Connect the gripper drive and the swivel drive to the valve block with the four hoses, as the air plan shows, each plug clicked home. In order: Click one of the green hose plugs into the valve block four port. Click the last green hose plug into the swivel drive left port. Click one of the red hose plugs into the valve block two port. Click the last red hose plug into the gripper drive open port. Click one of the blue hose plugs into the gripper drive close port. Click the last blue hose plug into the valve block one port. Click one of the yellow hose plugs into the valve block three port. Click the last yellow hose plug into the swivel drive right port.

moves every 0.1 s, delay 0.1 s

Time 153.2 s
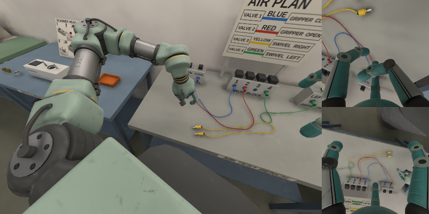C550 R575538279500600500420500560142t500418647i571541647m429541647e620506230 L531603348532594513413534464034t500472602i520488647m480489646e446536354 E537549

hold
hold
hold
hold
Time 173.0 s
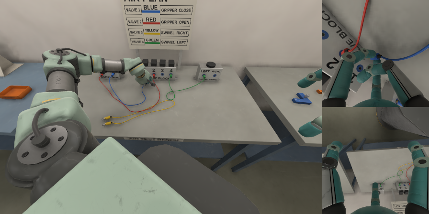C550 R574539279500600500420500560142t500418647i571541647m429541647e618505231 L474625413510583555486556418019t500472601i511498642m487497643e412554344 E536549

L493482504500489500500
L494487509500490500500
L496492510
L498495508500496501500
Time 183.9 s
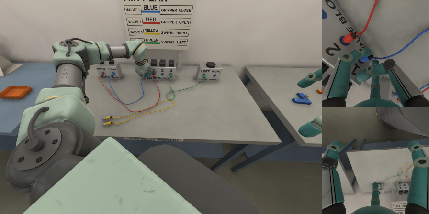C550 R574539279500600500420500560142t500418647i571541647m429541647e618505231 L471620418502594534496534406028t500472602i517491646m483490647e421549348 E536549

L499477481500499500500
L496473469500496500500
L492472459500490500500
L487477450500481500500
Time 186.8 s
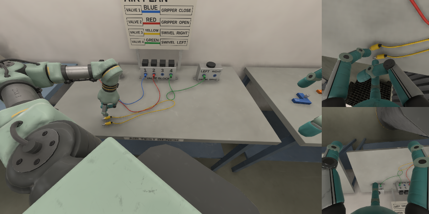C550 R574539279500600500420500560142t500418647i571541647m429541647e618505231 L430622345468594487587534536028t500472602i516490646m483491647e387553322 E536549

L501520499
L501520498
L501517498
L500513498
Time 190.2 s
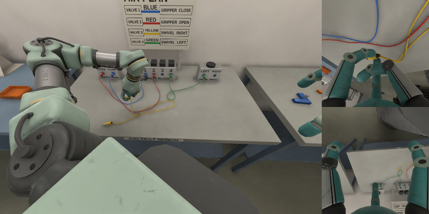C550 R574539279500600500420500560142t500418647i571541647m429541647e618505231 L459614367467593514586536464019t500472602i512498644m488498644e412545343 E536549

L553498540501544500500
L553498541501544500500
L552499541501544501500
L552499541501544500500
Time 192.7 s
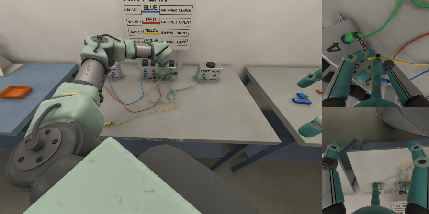C550 R574539279500600500420500560142t500418647i571541647m429541647e618505231 L501620418500592538500538408019t500472601i512498644m488498644e445548355 E536549

L501498509
L501498508
L500498507
L500499505
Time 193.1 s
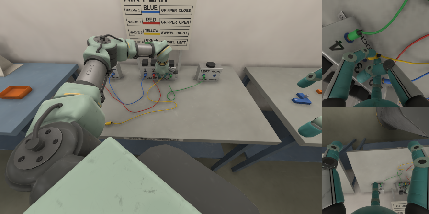C550 R574539279500600500420500560142t500418647i571541647m429541647e618505231 L502620421500592538500538408018t500472602i512499644m488499644e447549356 E536549

hold
hold
hold
Lt500500499i500497498m500497498
Li508496499m492496499
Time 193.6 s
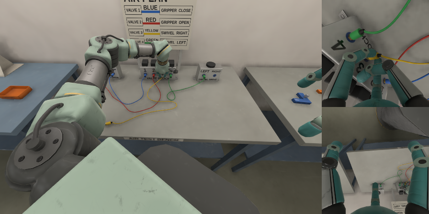C550 R574539279500600500420500560142t500418647i571541647m429541647e618505231 L502620422500592538500538408018t500472601i512500643m488500643e448549356 E536549

Lt500500501i507495499m493495499
Li508496498m492496498
Li505494502m495494502
Li500495504m500495504
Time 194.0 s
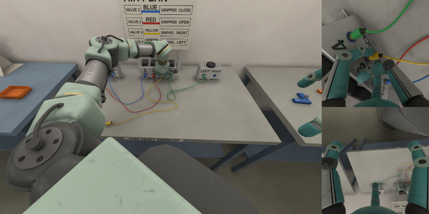C550 R574539279500600500420500560142t500418647i571541647m429541647e618505231 L501620422500592539500539408029t500472602i519496641m481495641e448549355 E536549

Li496498503m505498503
Lt500500499i496499503m504499503
Lt500500498
hold
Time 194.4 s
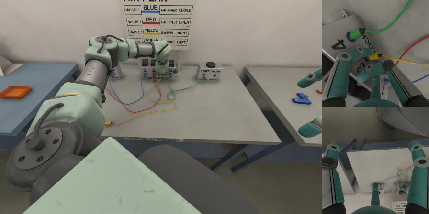C550 R574539279500600500420500560142t500418647i571541647m429541647e618505231 L501620422500592539500539408029t500472602i517491646m483491646e447549356 E536549

hold
L500498496499501500500t500500501
L500498493
L499499489497502500500t500500502
L499499486497503500500i500499500
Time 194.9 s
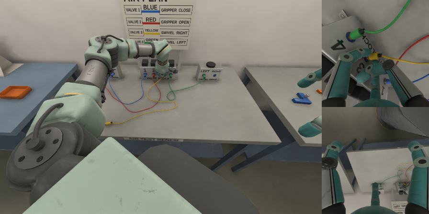C550 R574539279500600500420500560142t500418647i571541647m429541647e618505231 L501620421501593538499538407028t500472601i517491646m483491646e447549355 E536549

L499500486497503500500
L499499488497503500500
L500499492
hold
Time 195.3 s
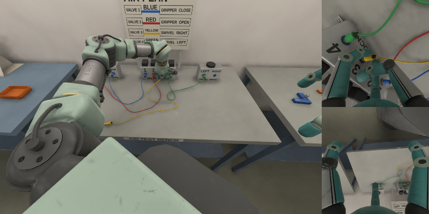C550 R574539279500600500420500560142t500418647i571541647m429541647e618505231 L501620417502594535496535406029t500471602i517490646m483491646e445548355 E536549

hold
hold
Li492505500m508504501
Li489506498m511506498
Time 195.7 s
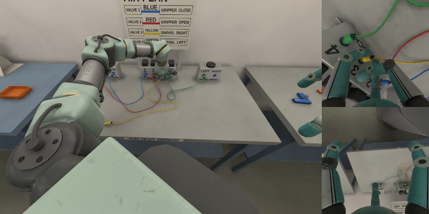C550 R574539279500600500420500560142t500418647i571541647m429541647e618505231 L501620417502594534496534406028t500472603i517490646m483491646e445548355 E536549

Li488507497m512506497
Li486507494m514507493
Li485507492m516507491
Lm516506491
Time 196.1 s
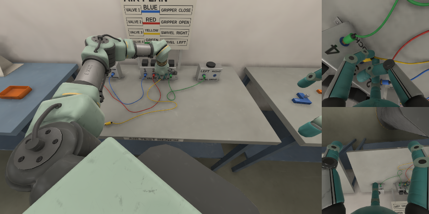C550 R574539279500600500420500560142t500418647i571541647m429541647e618505231 L501620417502594534496534406017t500472603i509496646m490496646e445548355 E536549

Lt500500499i486505493
Lt500500498i486504493m515504492
hold
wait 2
L500498498
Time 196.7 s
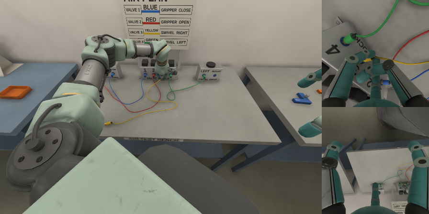C550 R574539279500600500420500560142t500418647i571541647m429541647e618505231 L501620417502594534496534406016t500472600i509497646m490497646e445548355 E536549

L500498499
L500498502
L500498504
L500498507
L499498509
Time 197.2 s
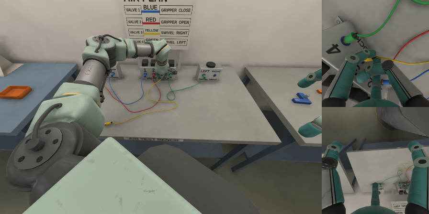C550 R574539279500600500420500560142t500418647i571541647m429541647e618505231 L501620418502594534496534406015t500472601i509500645m490500646e446549356 E536549

L499498510
L499498512
L499498513i487497495m514497494
L499498513t500500501i487495496m513495495
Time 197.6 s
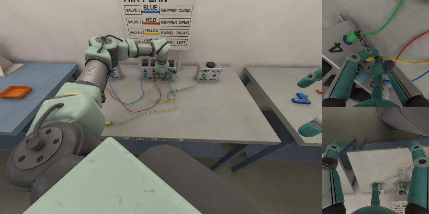C550 R574539279500600500420500560142t500418647i571541647m429541647e618505232 L501620421502594533496533406018t500472600i509506643m490506643e448549356 E536549

L499498513t500500502i488492498m513492497
L498498512i489490499m512490498
L498499510
hold
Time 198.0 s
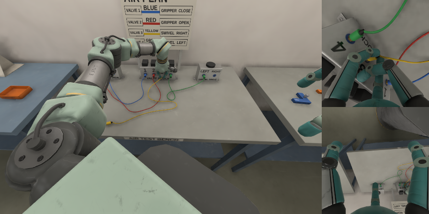C549 R574539280500600500420500560142t500418647i571541647m429541647e618505232 L502620423502595533496533406019t500472603i509508643m490508643e450550357 E536549

hold
hold
L498498504
L498499500
L498499494
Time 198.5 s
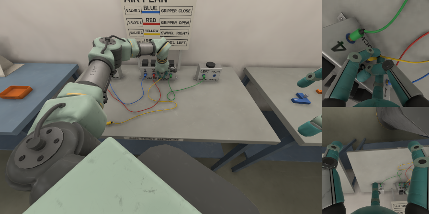C549 R574539280500600500420500560142t500418647i571541647m429541647e618505232 L502620423502594533496533406020t500471602i509508643m490508643e450549357 E536549

L498499488
L498499486
L498499486
Li488499495m514499494
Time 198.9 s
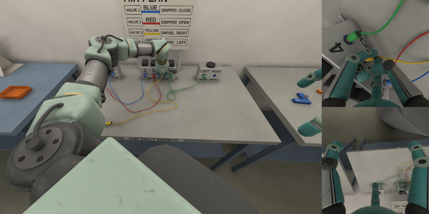C550 R574539279500600500420500560142t500418647i571541647m429541647e618505231 L501620419502594534496534406016t500471602i509499646m490499646e446548355 E536549

Li487503493m514503493
Lt500500498i486506492m513506492
hold
hold
hold
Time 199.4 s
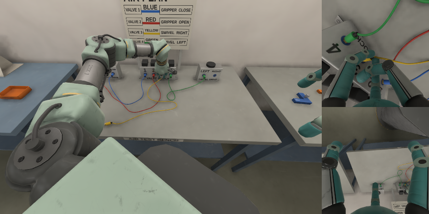C550 R574539279500600500420500560142t500418647i571541647m429541647e618505230 L501620418502594534496534406017t500472601i509496647m491496647e445548355 E536549

Li508495500m492495500
Lt500500501m492495499
L500498496t500500502i508496499m492496499
Li506496500m495498500
Li502498500m499499501
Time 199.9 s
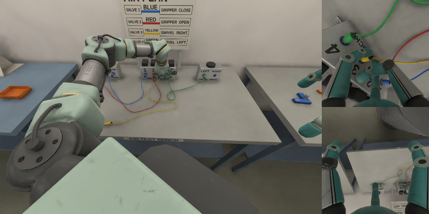C550 R574539279500600500420500560142t500418647i571541647m429541647e618505231 L501620417502594534496534406028t500471602i517492646m483491646e445548355 E536549

Li500499501
Li498500501
hold
hold
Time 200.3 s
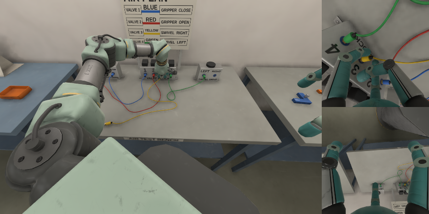C550 R574539279500600500420500560142t500418647i571541647m429541647e618505231 L501620417502594534496534406029t500471602i517490647m483490647e445548355 E536549

L500495497
L500491494
L499483488
L498476480500499500500
L494472468500495500500
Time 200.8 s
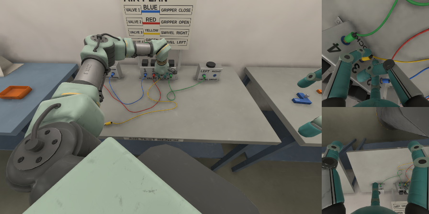C550 R574539279500600500420500560142t500418647i571541647m429541647e618505231 L501618416502594534496534406029t500471602i516490647m483490647e443546355 E536549

L489472458500490500500
L480478449500482501500
L471484445500475501500
L462492443500467501500
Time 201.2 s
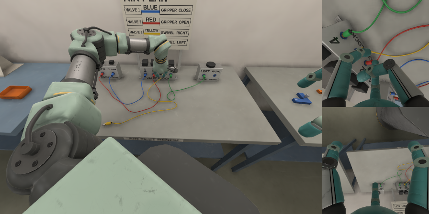C550 R574539279500600500420500560142t500418647i571541647m429541647e618505231 L497610403498594534507534406029t500472603i516490647m483490647e434541352 E536549

L456497444500462500500
L453500444500458500500
L451501445499457500500
L451500445499456500500
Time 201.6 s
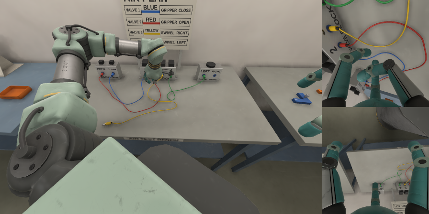C550 R574539279500600500420500560142t500418647i571541647m429541647e618505231 L483609386485594531543535417029t500471602i516490647m483490647e424540349 E536549

L450500446499456500500
L450499446499456501500
L449499447499456501500
L449500447499456501500
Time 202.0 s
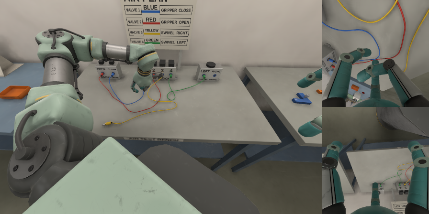C550 R574539279500600500420500560142t500418647i571541647m429541647e618505231 L467609369473594520577534445029t500472603i516490647m483490647e413542344 E536549

L448501447500456501500
L448502448500456501500
L448505449500457501500
L451510451499460500500
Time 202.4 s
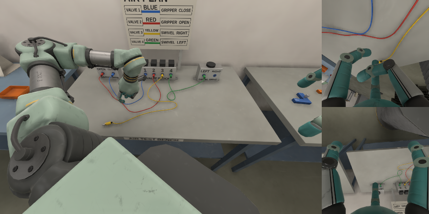C550 R574539279500600500420500560142t500418647i571541647m429541647e618505231 L451610352466594506593534487029t500471602i516490647m483490647e400547335 E536549

L455516455499464500500
L463520463499470500500
L472522473500477501500
L483520483500486501500
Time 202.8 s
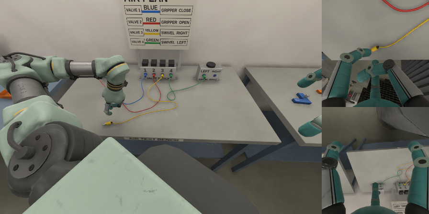C550 R574539279500600500420500560142t500418647i571541647m429541647e618505231 L437615339467594492591534523029t500472603i516490647m483490647e388553324 E536549

L492516491
L497510495
hold
hold
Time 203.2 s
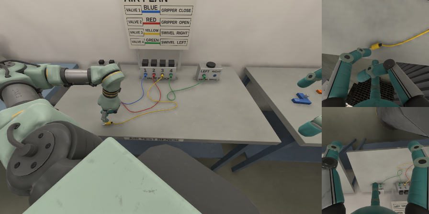C550 R574539280500600500420500560142t500418647i571541647m429541647e618505231 L434621336467594489589534531029t500471602i516490647m483490647e387554322 E536549

hold
hold
Li503498499m497498500
hold
hold
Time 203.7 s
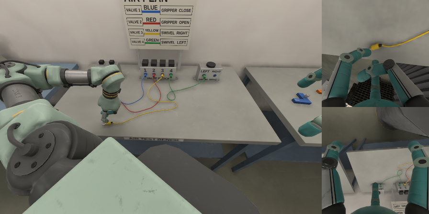C550 R574539280500600500420500560142t500418647i571541647m429541647e618505231 L434621336467594489589534531029t500471602i517490647m482490647e387554322 E536549

hold
hold
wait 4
L501504499
L501509499500499500500
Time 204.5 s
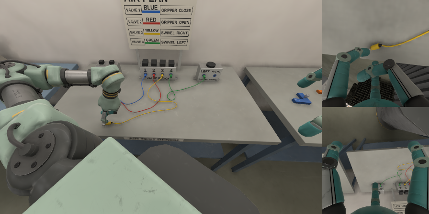C550 R574539280500600500420500560142t500418647i571541647m429541647e618505231 L434621336467594489589534531033t500471602i519488646m480488647e387554322 E536549

L501516499
L501519499
L501520499
L500518499
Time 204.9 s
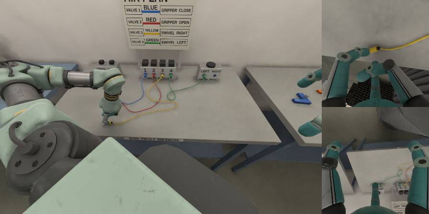C550 R574539280500600500420500560142t500418647i571541647m429541647e618505231 L434626336467594488588535532033t500472603i519488646m480488647e388554323 E536549

L500513499500500499500
L500509499
L500505499
hold
